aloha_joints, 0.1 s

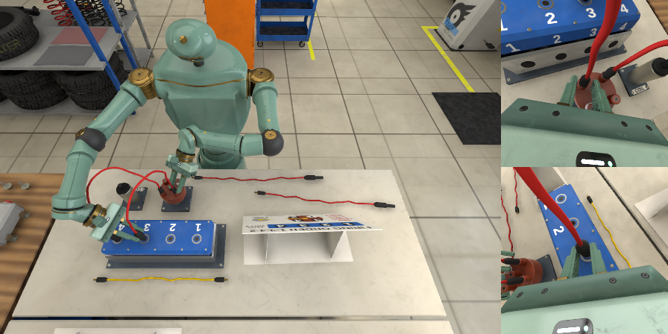R joints 90 32 -64 55 134 -92 -28, 668 -174 188, 18 67 -72, 96 -26 0, 20. L joints 99 10 -94 114 72 -91 107, 475 -93 146, 61 -35 -71, -50 -86 0, 27. Torso joints 294. Base. Camera 896 191 957, -54 1 -84, 0 100 1
[1.736, 0.171, -1.638, 1.981, 1.257, -1.586, 1.874, 0.25, 1.572, 0.553, -1.116, 0.966, 2.347, -1.598, -0.488, 0.19, 0.294, 0.000, 0.000, 0.000]

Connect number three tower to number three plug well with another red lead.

[1.735, 0.171, -1.637, 1.979, 1.257, -1.585, 1.873, 0.25, 1.560, 0.551, -1.116, 0.960, 2.343, -1.594, -0.498, 0.00, 0.294, 0.000, 0.000, 0.000]
